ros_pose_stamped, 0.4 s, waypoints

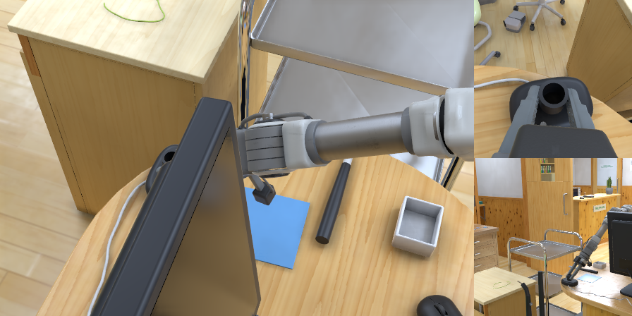R 562 616 50, 62 36 -70, 50 -87 0, 31. Camera -15 782 877, 53 -25 -81, -43 -90 0
pose: {position: {x: 0.5618, y: 0.6158, z: 0.0502}, orientation: {x: -0.891, y: -0.237, z: -0.374, w: 0.100}}
gripper: {position: 0.0315}

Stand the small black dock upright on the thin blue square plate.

pose: {position: {x: 0.5471, y: 0.6053, z: 0.0824}, orientation: {x: -0.890, y: -0.238, z: -0.375, w: 0.101}}
gripper: {position: 0.0000}
